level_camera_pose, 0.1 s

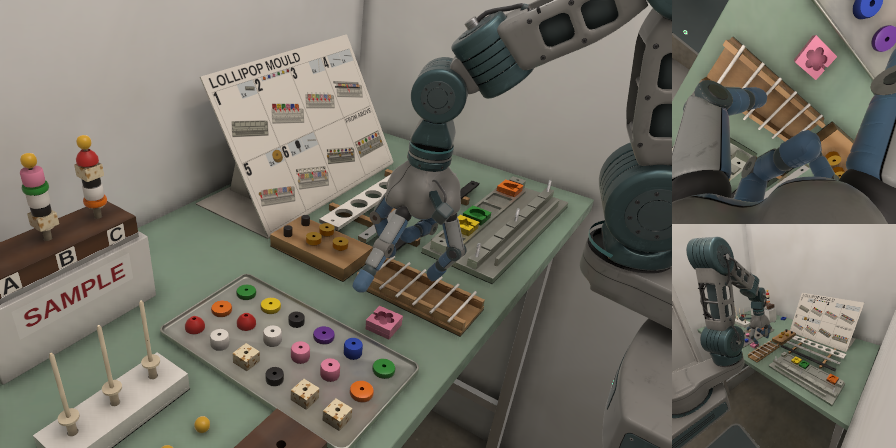R 135 502 732, -4 100 -1, -77 -2 64, 59, tips 0 -39 158, 129 0 133, 0 39 158, 23 0 99. Base. Camera 1434, 2 52 85, 100 -4 0
R534625433496600499423498564059t500500500i500500500m500500500r500500500 B500500500

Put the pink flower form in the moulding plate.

R529626426497600497420499560059t500499500m500499501
